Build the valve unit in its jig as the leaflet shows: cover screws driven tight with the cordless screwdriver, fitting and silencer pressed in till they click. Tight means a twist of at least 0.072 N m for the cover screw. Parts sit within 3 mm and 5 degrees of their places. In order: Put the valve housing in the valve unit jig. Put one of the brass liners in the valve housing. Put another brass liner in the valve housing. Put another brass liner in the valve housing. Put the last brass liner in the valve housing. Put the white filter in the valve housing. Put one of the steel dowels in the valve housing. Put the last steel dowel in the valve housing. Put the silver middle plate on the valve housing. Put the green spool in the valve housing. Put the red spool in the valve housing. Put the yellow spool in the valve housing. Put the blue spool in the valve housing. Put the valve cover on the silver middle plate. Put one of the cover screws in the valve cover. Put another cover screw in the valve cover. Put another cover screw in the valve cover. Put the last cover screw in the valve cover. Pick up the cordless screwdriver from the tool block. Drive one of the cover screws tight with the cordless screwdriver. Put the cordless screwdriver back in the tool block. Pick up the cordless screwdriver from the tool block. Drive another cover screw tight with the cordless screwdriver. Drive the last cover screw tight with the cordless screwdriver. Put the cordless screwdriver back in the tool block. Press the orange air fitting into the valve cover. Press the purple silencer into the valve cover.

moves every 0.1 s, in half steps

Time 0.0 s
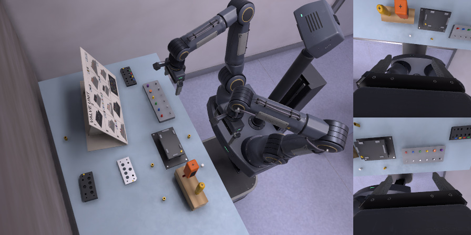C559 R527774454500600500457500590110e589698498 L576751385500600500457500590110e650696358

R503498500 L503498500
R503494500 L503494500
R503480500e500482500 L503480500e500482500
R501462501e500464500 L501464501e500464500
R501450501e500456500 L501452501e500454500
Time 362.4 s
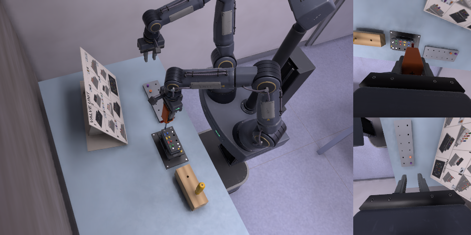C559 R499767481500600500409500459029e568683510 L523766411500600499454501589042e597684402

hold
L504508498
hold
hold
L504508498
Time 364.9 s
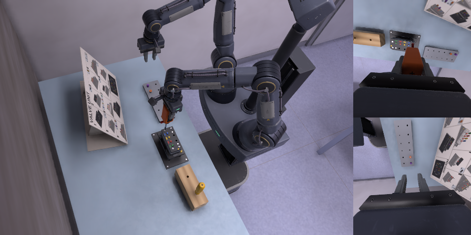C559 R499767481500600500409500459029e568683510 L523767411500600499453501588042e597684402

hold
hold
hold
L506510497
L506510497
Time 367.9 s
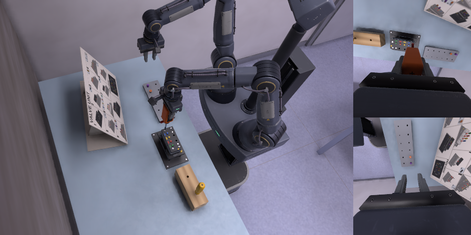C559 R499767481500600500409500459029e568683510 L523767411500600499454501589042e597684402

hold
hold
hold
hold
hold
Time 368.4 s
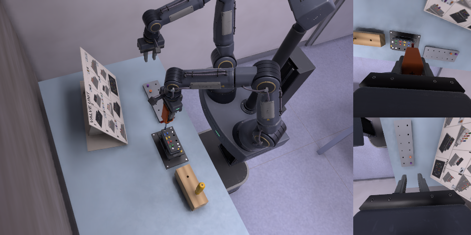C559 R499767481500600500409500459029e568683510 L523767411500600499454501589042e597684402

hold
hold
hold
hold
L506506497
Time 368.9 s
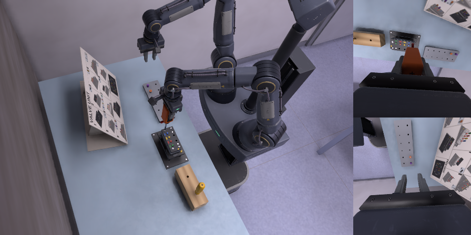C559 R499767481500600500409500459029e568683510 L523767411500600499454501589042e597684402

hold
L506506500
L506508500
hold
hold
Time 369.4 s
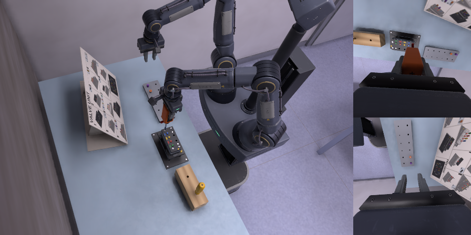C559 R499767481500600500409500459029e568683510 L523767411500600499453501588042e596684402

hold
hold
hold
R504496498 L501494499500500500500
hold
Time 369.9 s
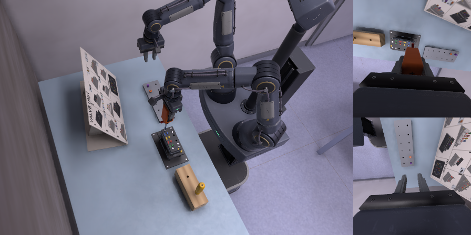C559 R499767481500600500409500459029e568683510 L523767411500600499453501588042e597684402

L503496500
hold
R503498500
R503496500
hold
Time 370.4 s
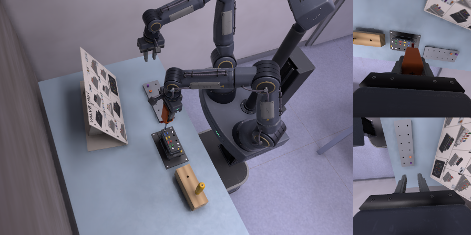C559 R500766481500600500409500459029e568683510 L523767411500600499454501589042e597684402

L504494498
hold
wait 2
L503492500
hold
hold
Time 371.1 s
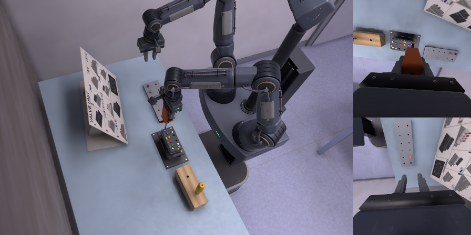C559 R500766481500600500409500459029e569683510 L523767411500600499454501589042e597684402

L504498498
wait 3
L503498500
L503500500
L503502500
L504502498
